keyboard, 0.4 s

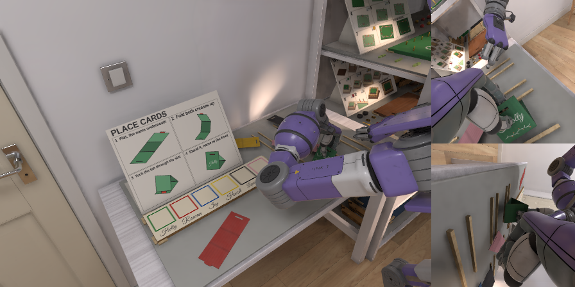R 479 660 902, -52 50 69, -78 4 -62, 0, tips 22 44 81, 17 47 124, 6 44 74, -10 40 66. L 339 651 809, -4 100 -3, -84 -5 -54, 13, tips 15 -32 124, 21 -61 125, 4 -61 124, -13 -58 122. Base. Camera 1531, -5 58 81, 100 9 0

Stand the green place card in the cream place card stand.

L> a33 r21 s14 q6 x13
